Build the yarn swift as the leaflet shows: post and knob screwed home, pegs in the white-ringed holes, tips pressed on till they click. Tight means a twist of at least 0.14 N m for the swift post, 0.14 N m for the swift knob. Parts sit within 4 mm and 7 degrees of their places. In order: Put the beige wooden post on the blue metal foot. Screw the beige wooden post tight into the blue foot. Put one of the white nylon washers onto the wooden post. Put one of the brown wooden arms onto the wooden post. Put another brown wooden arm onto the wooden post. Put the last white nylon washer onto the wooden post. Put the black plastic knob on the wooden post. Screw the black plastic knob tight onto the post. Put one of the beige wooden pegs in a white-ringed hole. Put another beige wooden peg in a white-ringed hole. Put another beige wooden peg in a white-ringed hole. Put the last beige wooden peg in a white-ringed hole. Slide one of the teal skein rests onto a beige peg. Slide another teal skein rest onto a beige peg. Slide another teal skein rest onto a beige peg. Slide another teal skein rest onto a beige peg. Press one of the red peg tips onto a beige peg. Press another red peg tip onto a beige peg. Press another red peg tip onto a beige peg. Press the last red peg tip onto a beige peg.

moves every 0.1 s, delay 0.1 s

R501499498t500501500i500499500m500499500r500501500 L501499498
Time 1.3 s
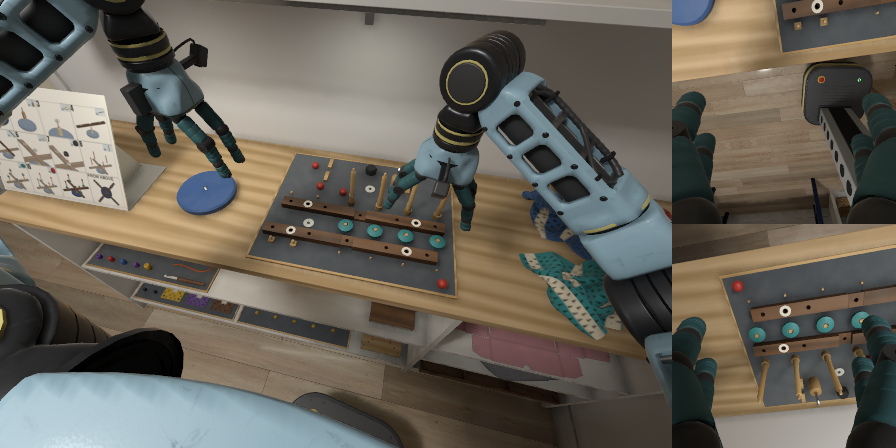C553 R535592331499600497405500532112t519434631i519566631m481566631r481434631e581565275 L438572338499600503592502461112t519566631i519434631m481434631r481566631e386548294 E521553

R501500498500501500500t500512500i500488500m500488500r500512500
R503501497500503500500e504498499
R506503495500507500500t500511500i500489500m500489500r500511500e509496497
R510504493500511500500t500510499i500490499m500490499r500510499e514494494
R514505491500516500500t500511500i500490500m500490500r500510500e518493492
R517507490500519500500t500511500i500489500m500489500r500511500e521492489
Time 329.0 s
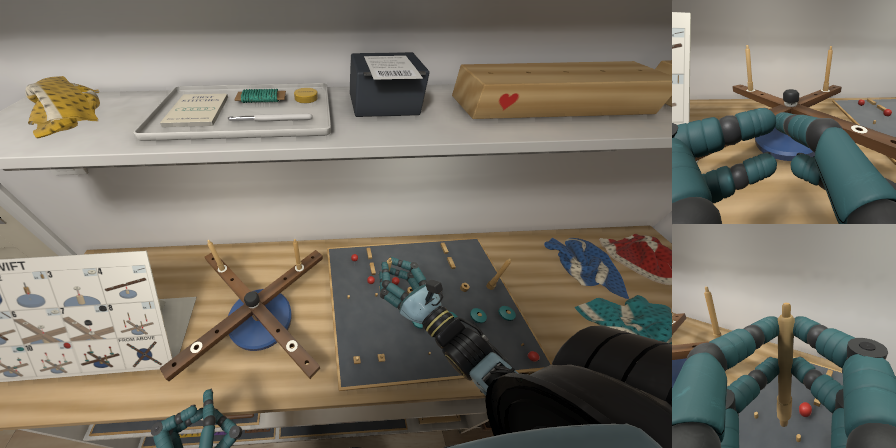C546 R525636342443497582582497557005t519491630i519512631m481512631r481490631e588605232 L438640280499490599600503501000t501500633i519487605m481487606r481513605e442603160 E476546

R449492481500483500500 L494482495508501500500
R450493481500483500500
R450494480500483500500
R449495480500483500500
R449496480500483499500
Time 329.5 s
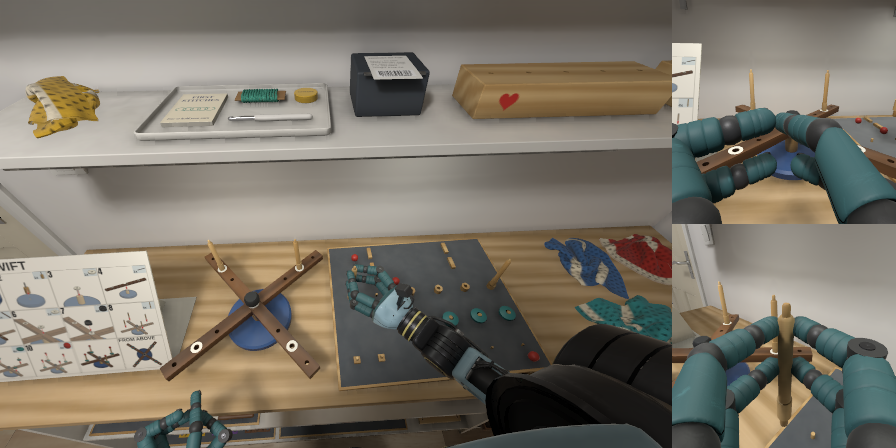C546 R506633335428496570570497571005t519491630i519512631m481512631r481490631e592606239 L437634278500481598600503501000t501500633i519487605m481487606r481513605e440601158 E476546

R449497481500483499500
R450498481500483499500
R450499482500483500500
R450500482500484500500
R449500483500484500500
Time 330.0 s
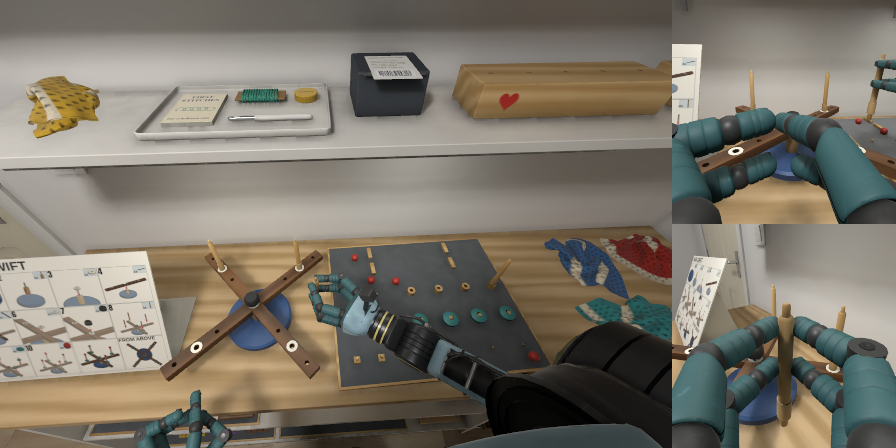C546 R484632327414496551552497586005t519491630i519512631m481511631r481490631e592608252 L437634278500481598600503501000t501500633i519487605m481487606r481513605e440601158 E476546

R448500483500485499500
R448500484500485499500
R448500484500485499500
R448500484500485499500
R449500485500486499500
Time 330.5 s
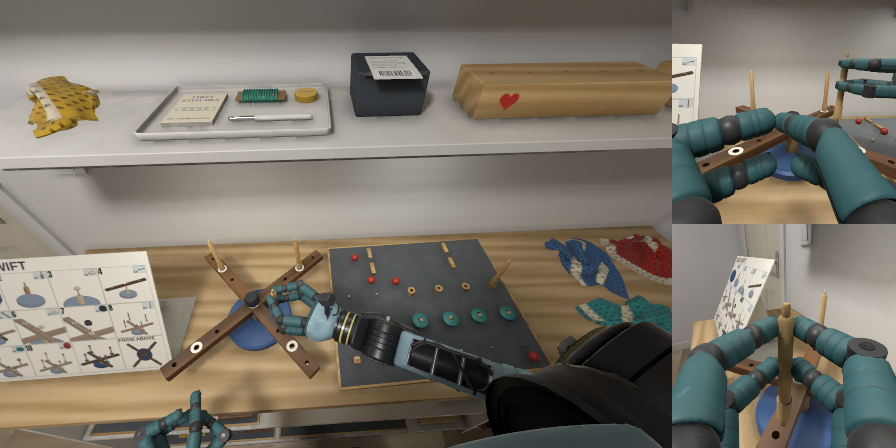C546 R466632320407496536536497593004t519491630i519512631m481511630r481490631e585613266 L437634278500481598600503501000t501500633i519487605m481487606r481513605e440601158 E476546

R449500485500486499500
R449500486500486499500
R449501487500486499500
R449502488500487499500
R448505488501489499500e455501529
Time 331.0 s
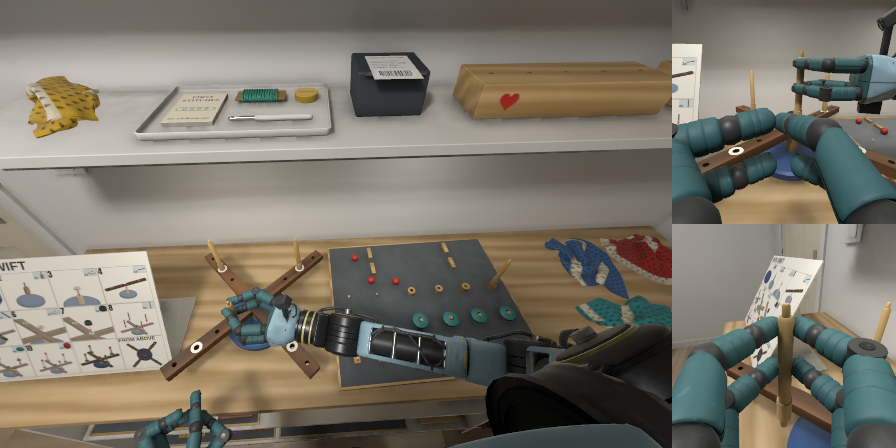C546 R446632314402496519519497598004t519491630i519512631m481511630r481490631e573615281 L437634278500481598600503501000t501500633i519487605m481487606r481513605e440601158 E476546

R448507489501490499500
R451509490500491499500
R456508492500492499500
R466507494500494499500
R476505496t499517491
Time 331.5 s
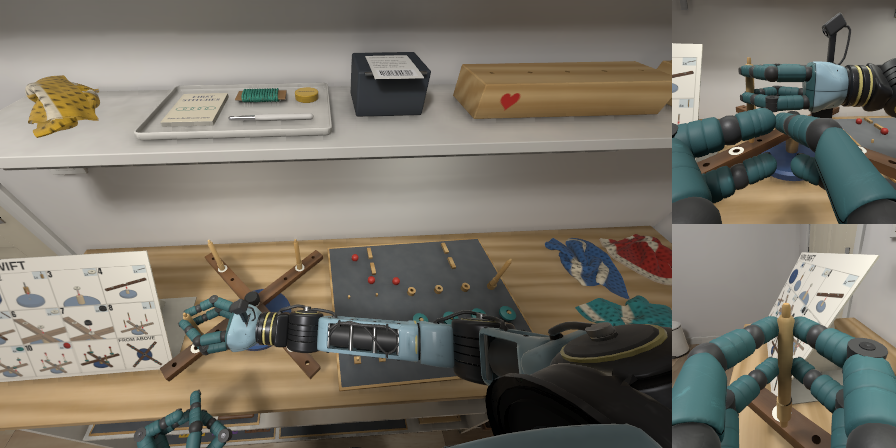C546 R425634309400496505505497600004t519491630i519512630m481511630r481490631e556615290 L437634278500481598600503501000t501500633i519487605m481487606r481513605e440601158 E476546

R486503498
hold
R498500499500499500500
hold
hold
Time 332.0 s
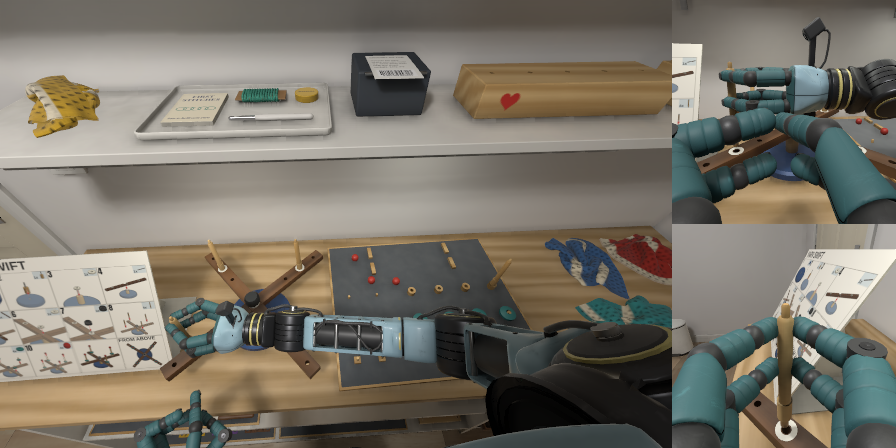C546 R420636308400497502503497600004t518491630i519511630m481511630r481490631e549614292 L437634278500481598600503501000t501500633i519487605m481487606r481513605e440601158 E476546

hold
hold
R501501500
R500502501
R500503501
R500503500
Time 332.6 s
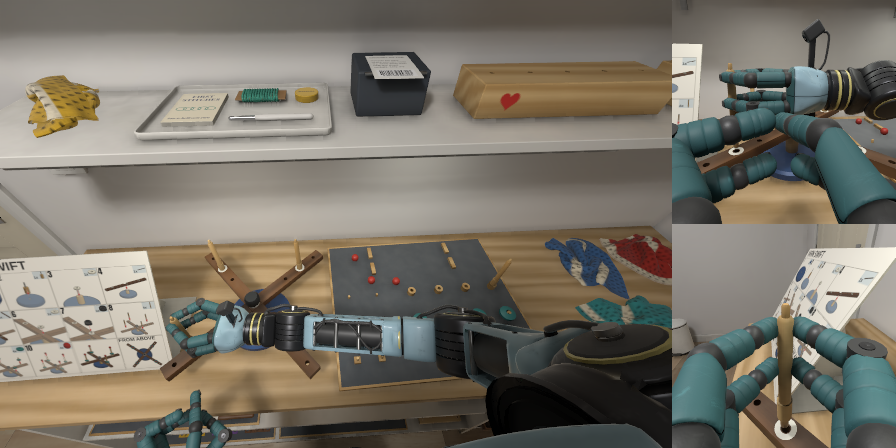C546 R420636308400497502502497600004t518491630i519511630m481511630r481490631e549614292 L437634278500481598600503501000t501500633i519487605m481487606r481513605e440601158 E476546

R501504500
R501505499
R501506499
R501506499
R501506499
